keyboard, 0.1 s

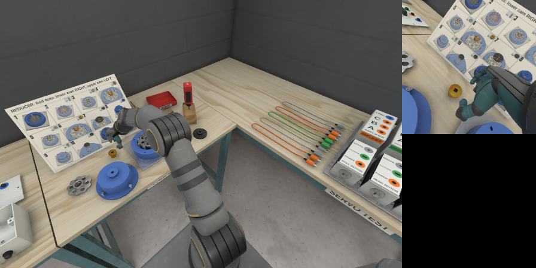R -388 601 522, -16 97 -19, -80 -1 60, 26, tips 13 13 91, 14 66 92, 5 37 62. Base. Camera 670, 0 71 70, 100 0 0

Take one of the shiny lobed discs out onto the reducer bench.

> d18 r13 w6 e1
